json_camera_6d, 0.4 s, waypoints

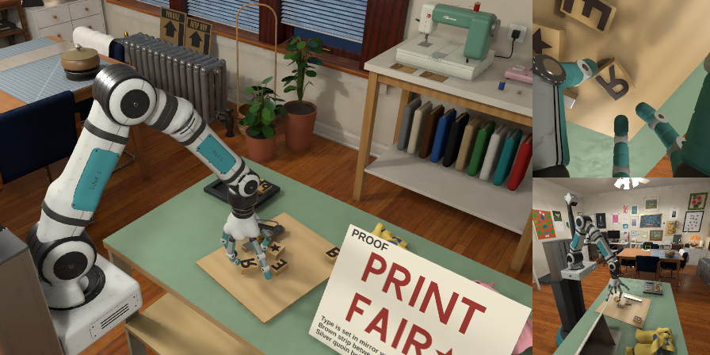R -63 216 1427, -1 83 55, -95 15 -26, 55, tips 0 -54 146, 112 -36 129, 16 21 147, -16 21 146, -110 -36 130. Base. Camera 1044, 1 -83 -56
{"arm": {"position": [-0.063, 0.216, 1.427], "rotation": [0.298, 0.531, -0.793, -0.954, 0.154, -0.256], "gripper": 0.055, "thumb": [0.000, -0.054, 0.146], "index": [0.112, -0.036, 0.129], "middle": [0.016, 0.021, 0.147], "ring": [-0.016, 0.021, 0.146], "little": [-0.110, -0.036, 0.130]}, "base": [0.000, 0.000, 0.000]}

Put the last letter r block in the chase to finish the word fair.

{"arm": {"position": [-0.065, 0.219, 1.430], "rotation": [0.298, 0.531, -0.793, -0.954, 0.154, -0.256], "gripper": 0.055, "thumb": [0.000, -0.054, 0.146], "index": [0.111, -0.036, 0.130], "middle": [0.015, 0.022, 0.148], "ring": [-0.016, 0.022, 0.146], "little": [-0.112, -0.036, 0.129]}, "base": [0.000, 0.000, 0.000]}
